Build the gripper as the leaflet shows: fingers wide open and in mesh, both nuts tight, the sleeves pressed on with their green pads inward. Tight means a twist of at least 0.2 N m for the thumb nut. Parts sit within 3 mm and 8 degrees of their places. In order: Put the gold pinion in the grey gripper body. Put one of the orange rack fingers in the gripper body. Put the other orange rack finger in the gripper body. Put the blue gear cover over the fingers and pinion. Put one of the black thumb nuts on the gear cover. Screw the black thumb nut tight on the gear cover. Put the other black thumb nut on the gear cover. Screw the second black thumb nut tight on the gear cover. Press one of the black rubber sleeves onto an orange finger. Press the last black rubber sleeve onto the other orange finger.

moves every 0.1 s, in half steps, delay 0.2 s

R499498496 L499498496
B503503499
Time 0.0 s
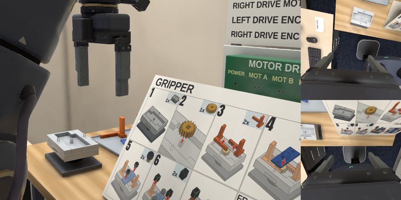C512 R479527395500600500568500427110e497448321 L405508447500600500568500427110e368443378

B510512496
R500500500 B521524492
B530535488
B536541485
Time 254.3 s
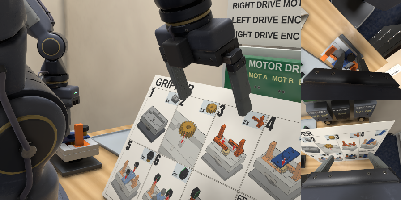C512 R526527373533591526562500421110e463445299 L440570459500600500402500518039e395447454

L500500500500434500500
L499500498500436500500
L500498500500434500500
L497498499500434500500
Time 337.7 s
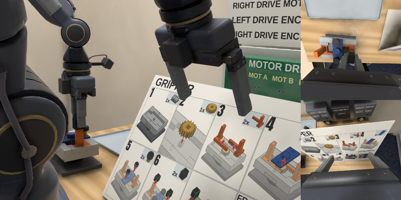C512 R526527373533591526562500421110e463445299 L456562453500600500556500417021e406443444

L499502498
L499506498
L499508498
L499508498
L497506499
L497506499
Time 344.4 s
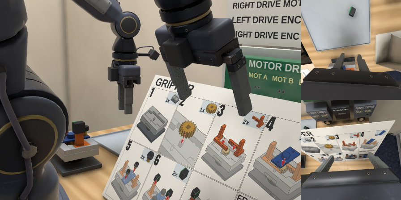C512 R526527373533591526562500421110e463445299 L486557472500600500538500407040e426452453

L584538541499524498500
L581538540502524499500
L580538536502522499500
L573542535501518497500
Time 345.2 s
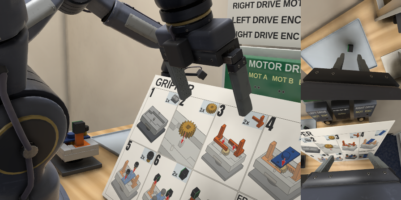C512 R526527373533591526562500421110e463445299 L517572488500600500509500400040e453479463

L497520499
L497506499
hold
hold
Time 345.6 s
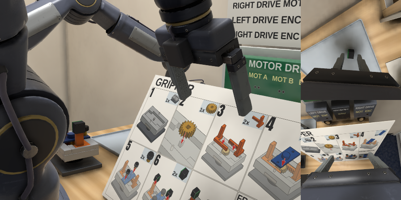C512 R526527373533591526562500421110e463445299 L519582488500600500509500400040e455484464

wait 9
L496502500500500500496
L496510500
L496518500
L497524499
L497524499
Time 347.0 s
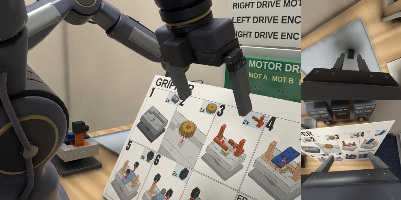C512 R526527373533591526562500421110e463445299 L519583489500600500509500400036e455485464

L497522499
L497518499
L496512500
hold
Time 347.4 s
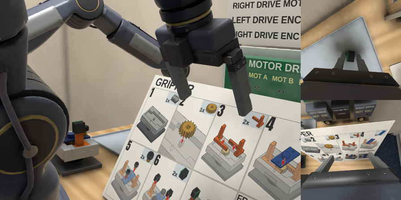C512 R526527373533591526562500421110e463445299 L519588488500600500509500400036e457487465

L497500499
hold
hold
L497498499500500500464
hold
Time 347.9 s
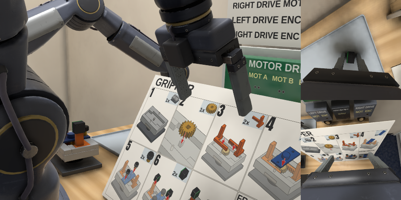C512 R526527373533591526562500421110e463445299 L519590488500600500509500400036e457488465

hold
hold
hold
hold
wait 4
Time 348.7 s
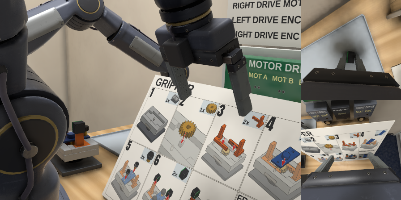C512 R526527373533591526562500421110e463445299 L519590488500600500509500400022e457488465

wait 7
L500496500
L498490501
L496484501
L496480500
L496478500
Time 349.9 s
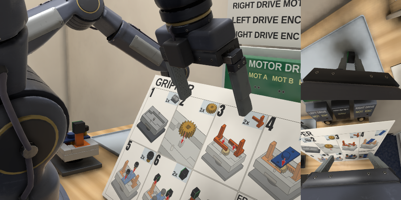C512 R526527373533591526562500421110e463445299 L519589488500600500509500400021e457488465

L495476498500502500500
L496470500500512500500
L497466499500522500500
L494462500500528500500
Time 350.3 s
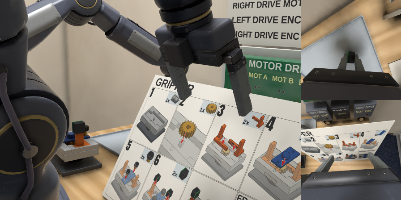C512 R526527373533591526562500421110e463445299 L518584488500600500508500400021e455485465

L487462500500532500500
L481460501500536500500
L474462499500538500500
L468464499500540500500
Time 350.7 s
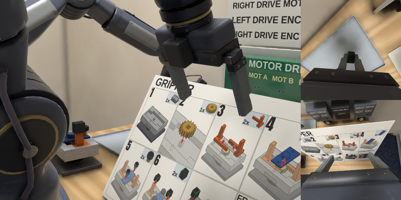C512 R526527373533591526562500421110e463445299 L516577488500600500488500401021e452481465

L461468500500540500500
L458472501500540500500
L453476501500540500500
L455480500498540501500
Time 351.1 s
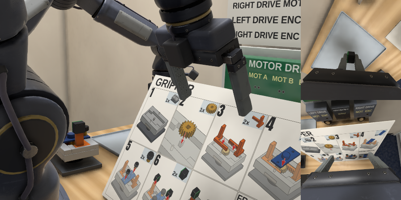C512 R526527373533591526562500421110e463445299 L510570489500600500460500408021e445475466

L456480502500540500500
L458480501500538500500
L455480500500540500500
L454478498500540500500
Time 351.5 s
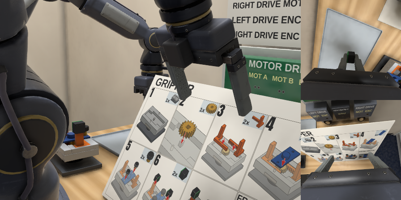C512 R526527373533591526562500421110e463445299 L501566489500600500436500423021e437470468

L454478496500540500500
L456476497500540500500
L456478497501538502500
L456480497501538502500
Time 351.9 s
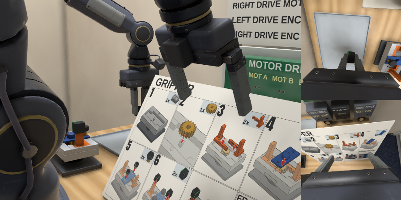C512 R526527373533591526562500421110e463445299 L492562489501600500417501444021e428465469

L454482496500540500500
L456482495500540500500
L455480493500540500500
L457482493498538501500
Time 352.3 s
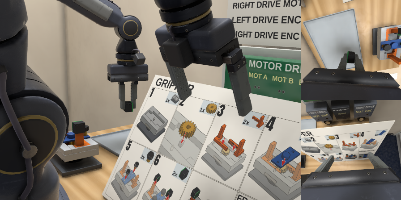C512 R526527373533591526562500421110e463445299 L483558488500600500405500469021e419461468

L453486494498538501500
L452490490500540500500
L451490489500540500500
L455492487500540500500
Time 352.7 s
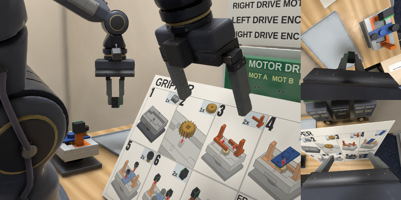C512 R526527373533591526562500421110e463445299 L474555487500600500400500497021e411457467

L457496488500540500500
L458496486500540500500
L458494484500540500500
L456492485500538500500
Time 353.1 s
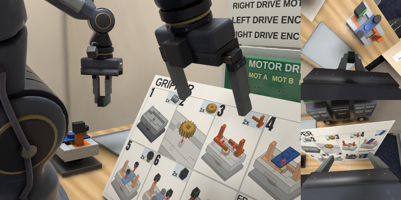C512 R526527373533591526562500421110e463445299 L465554485500600500403500525021e403454464

L454494485500538500500
L452494486500540500500
L454496485500540500500
L455496487500538500500
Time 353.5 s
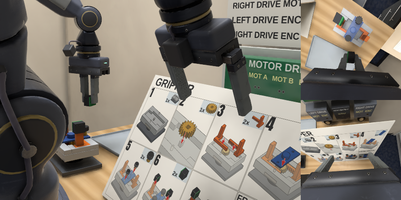C512 R526527373533591526562500421110e463445299 L456553482500600500414500551021e396451461

L457498488498534501500
L462498489500532500500
L466502489500530500500
L470504490500526500500
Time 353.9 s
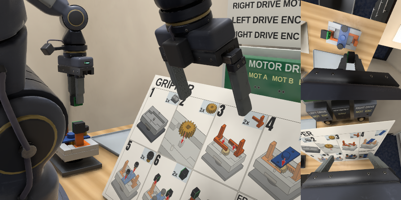C512 R526527373533591526562500421110e463445299 L448553479500600499430500572021e390449455

L476508492500520500500
L482510492500512500500
L486512492
L492510495
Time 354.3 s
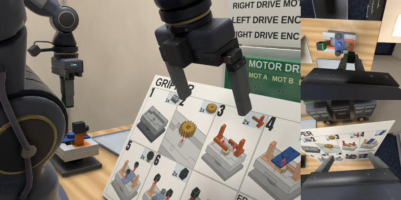C512 R525527373533591526562500421110e463445299 L442554478500600500444500583021e386447451

L494508496
L495504498
hold
hold
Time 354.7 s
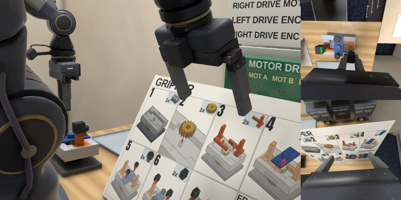C512 R526527373533591526562500421110e463445299 L441556477500600500444500583021e386447452

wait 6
L499500496
L499502496
L498502494
L498504494
L498506494
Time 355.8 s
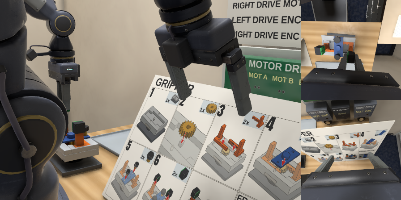C512 R526527373533591526562500421110e463445299 L440557477500600500444500583021e386447452

L497506497
hold
hold
hold
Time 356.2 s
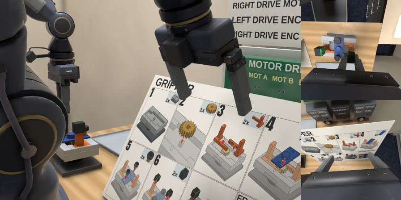C512 R526527373533591526562500421110e463445299 L440558476500600500444500583021e386447452

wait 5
L499500498
hold
hold
L499500498
L501502497
hold
L499502498
L497502499
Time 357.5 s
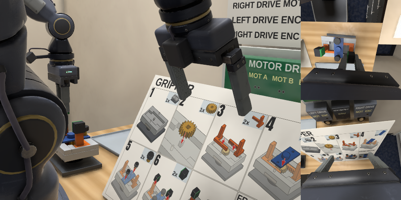C512 R525527373533591526562500421110e463445299 L440558476500600500444500583021e387448452

L497502499
L500502500
L500502500
L500502500
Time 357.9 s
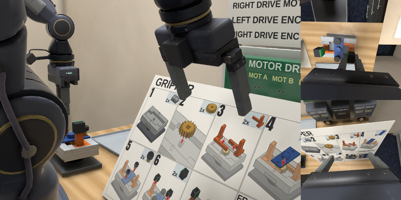C512 R525527373533591526562500421110e463445299 L440559476500600500444500583021e387448453

L499502498
L499504498
L499504498
L499504498
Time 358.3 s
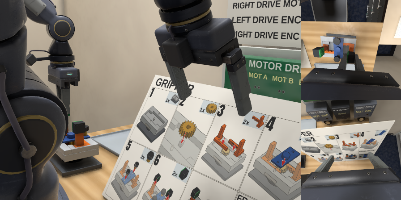C512 R525527373533591526562500421110e463445299 L440560476500600500444500583021e387448453

L499504498
L500504500
hold
hold
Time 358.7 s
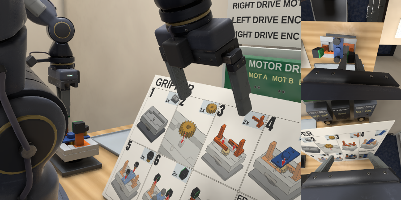C512 R526527373533591526562500421110e463445299 L440561476500600500444500583021e387448454

L497500499
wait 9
L499502498
L499504498
L499506498
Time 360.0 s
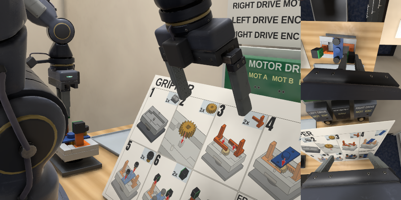C512 R526527373533591526562500421110e463445299 L440561476500600500444500583021e388449455

L499506498
L499504498
L499504498
L499504498
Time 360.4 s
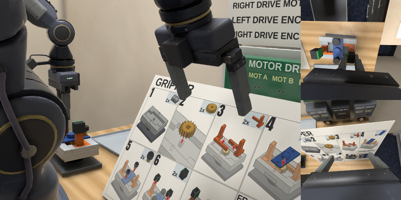C512 R526527373533591526562500421110e463445299 L440562476500600500444500583021e388449456

L499504498
L499504498
L499504498
L498504501
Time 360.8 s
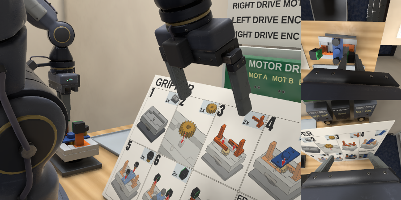C512 R526527373533591526562500421110e463445299 L440563476500600500444500583021e388449456

hold
L498504501
L499506498
hold
L498508501
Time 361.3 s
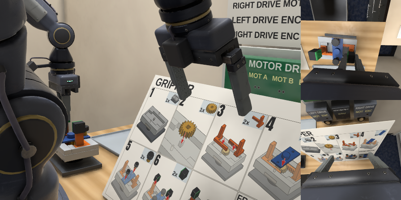C512 R525527373533591526562500421110e463445299 L440564476500600500444500583021e389450457

L498510501
L500512500
L500500500
hold
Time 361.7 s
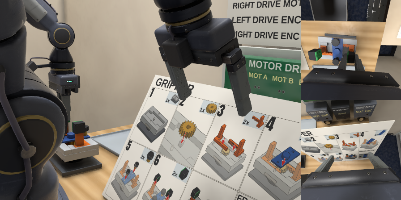C512 R525527373533591526562500421110e463445299 L440564476500600500444500583021e389450457

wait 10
L500498500
L498498501
hold
L498496501
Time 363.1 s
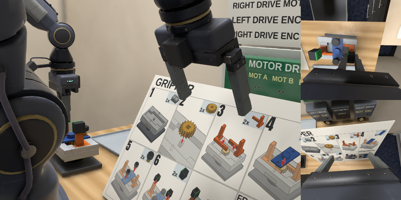C512 R525527373533591526562500421110e463445299 L440564476500600500444500583021e389450457

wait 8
L499498498
hold
hold
hold
L499498498500500500519
hold
hold
hold
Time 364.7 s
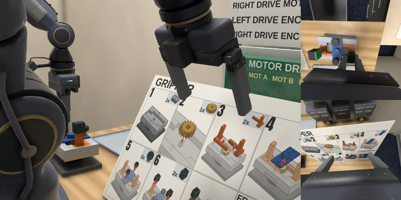C512 R525527373533591526562500421110e463445299 L440564476500600500444500583021e389450457

hold
hold
hold
hold
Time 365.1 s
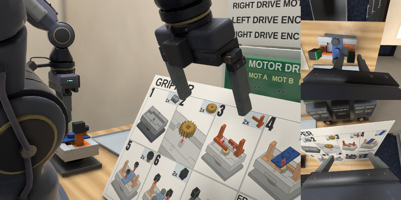C512 R526527373533591526562500421110e463445299 L440564476500600500444500583040e389450457

L497482499
L497460499500500500507
L500438500
L504428500500500500532
L519426506
L535432514500500500540
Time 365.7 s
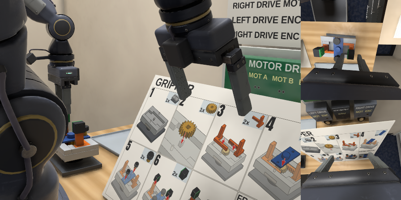C512 R526527373533591526562500421110e463445299 L440557476500600500444500583040e386447451

L551440521500500500538e507508519
L557452521500500500537
L549464518
L537472512
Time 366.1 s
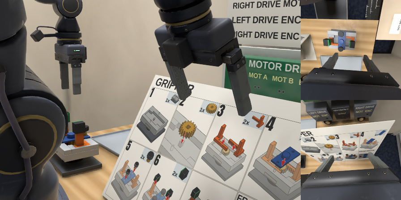C512 R525527373533591526562500421110e463445299 L447543479500600500444500583087e385446449

L517484504
hold
L499498498
hold
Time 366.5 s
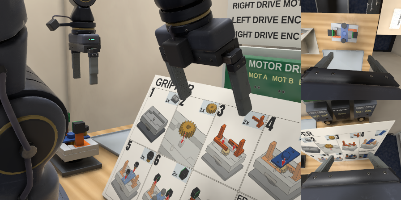C512 R526527373533591526562500421110e463445299 L455537482500600500444500583110e388448453

hold
hold
hold
hold
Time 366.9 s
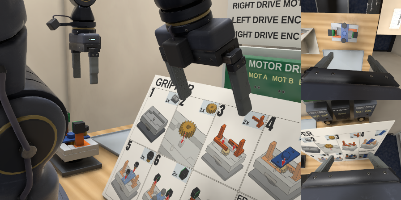C512 R526527373533591526562500421110e463445299 L455537481500600500444500583110e388448453

hold
hold
hold
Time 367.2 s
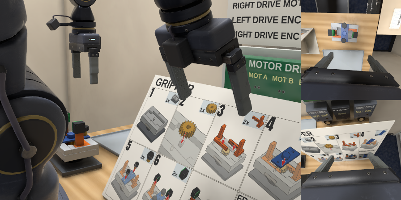C512 R526527373533591526562500421110e463445299 L455537481500600500444500583110e388448453

hold
hold
hold
hold
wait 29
done
